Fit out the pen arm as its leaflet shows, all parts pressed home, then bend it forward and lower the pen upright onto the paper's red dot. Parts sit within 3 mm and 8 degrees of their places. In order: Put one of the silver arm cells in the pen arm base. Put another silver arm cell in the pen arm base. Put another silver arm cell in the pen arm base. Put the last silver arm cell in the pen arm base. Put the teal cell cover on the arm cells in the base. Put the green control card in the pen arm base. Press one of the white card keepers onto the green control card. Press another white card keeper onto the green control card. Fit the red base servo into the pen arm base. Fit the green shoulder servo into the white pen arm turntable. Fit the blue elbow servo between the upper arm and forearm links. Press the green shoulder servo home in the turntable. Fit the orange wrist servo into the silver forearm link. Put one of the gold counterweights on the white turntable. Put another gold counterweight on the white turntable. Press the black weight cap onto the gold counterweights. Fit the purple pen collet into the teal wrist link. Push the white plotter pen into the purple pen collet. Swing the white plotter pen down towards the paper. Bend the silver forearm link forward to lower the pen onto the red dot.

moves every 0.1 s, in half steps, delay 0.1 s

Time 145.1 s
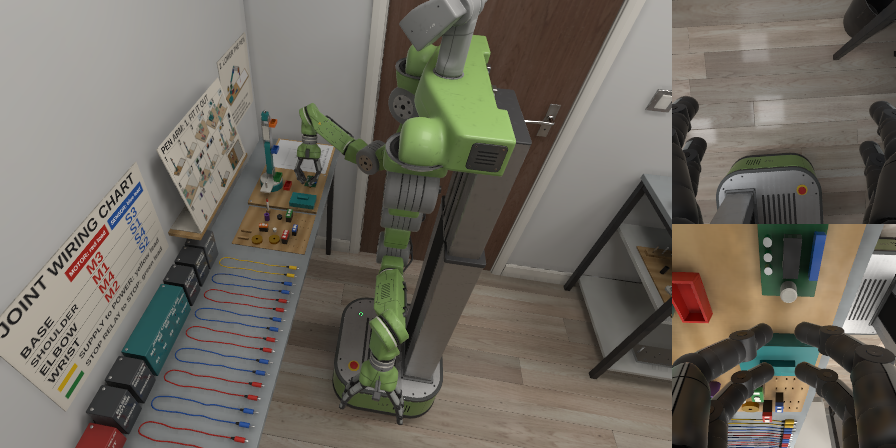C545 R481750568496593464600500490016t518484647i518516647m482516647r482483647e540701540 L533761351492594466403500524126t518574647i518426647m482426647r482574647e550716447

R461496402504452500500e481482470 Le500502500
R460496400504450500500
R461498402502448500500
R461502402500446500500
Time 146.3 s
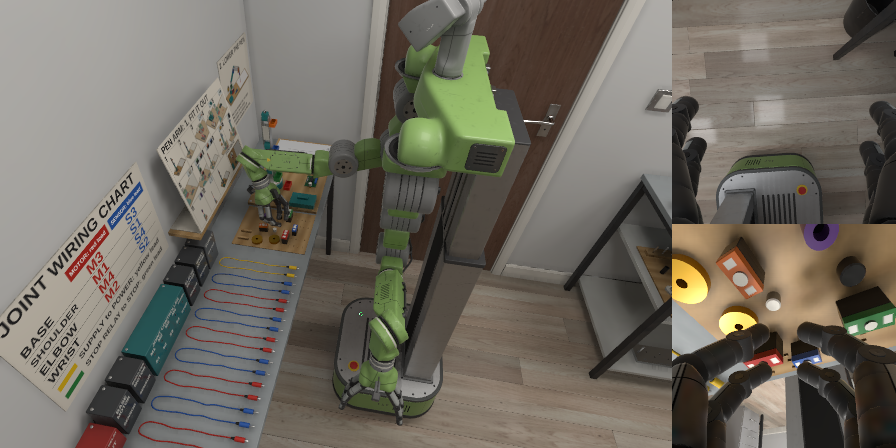C545 R457754512533593482551499586020t518482647i518518647m482518647r482482647e514690522 L533761351492594466403500524126t518574647i518426647m482426647r482574647e550716447

hold
hold
R502498500
R502502500
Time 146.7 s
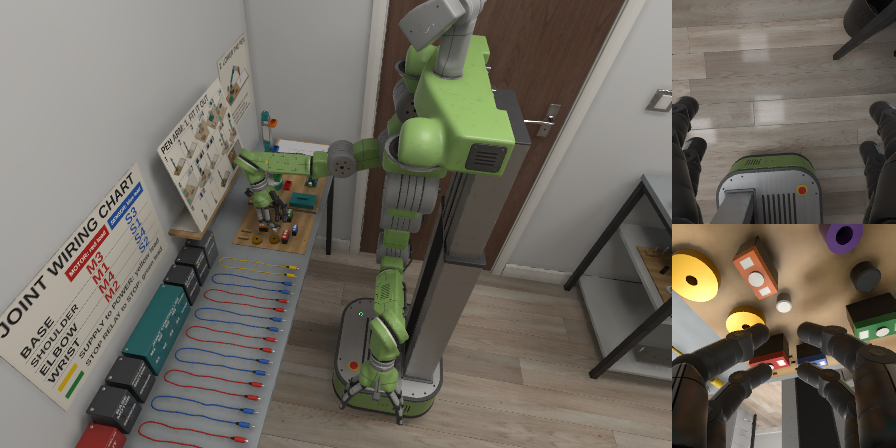C545 R456754511533593482549500587020t518482647i518518647m482518647r482482647e512690521 L533761351492594466403500524126t518574647i518426647m482426647r482574647e550716447

R502516500
R502532502
R502540502
R502538502
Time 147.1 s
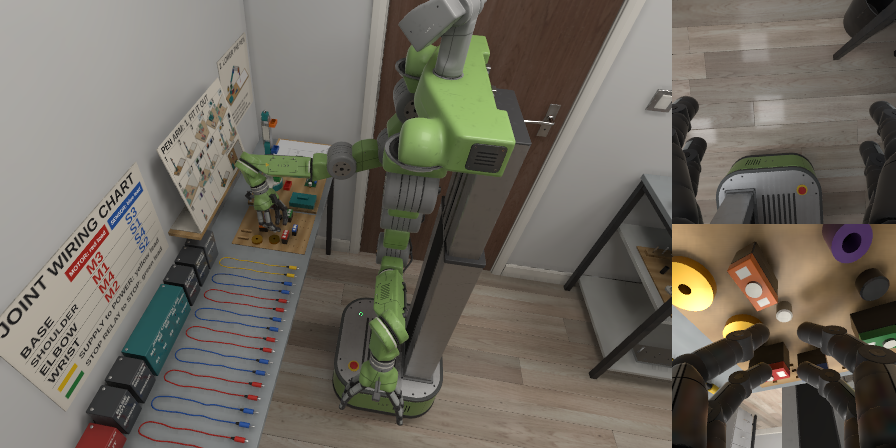C545 R456759511533593482549500587020t518482647i518518647m482518647r482482647e512692521 L533761351492594466403500524126t518574647i518426647m482426647r482574647e550716447

R502522502
hold
hold
Rt500503500i500497500m500497500r500503500
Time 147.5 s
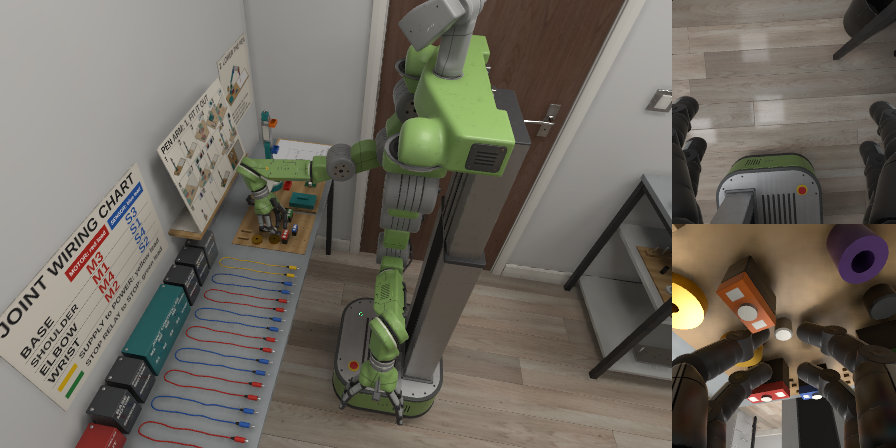C545 R456763511533593482549500587020t518482647i518518647m482518647r482482647e512694521 L533761351492594466403500524126t518574647i518426647m482426647r482574647e550716447

Rt500505500i500495500m500494500r500505500
Rt500505500r500506500
Rt500502499i500497499m500497499r500503499
Rt500504499i500494498m500494498r500506498
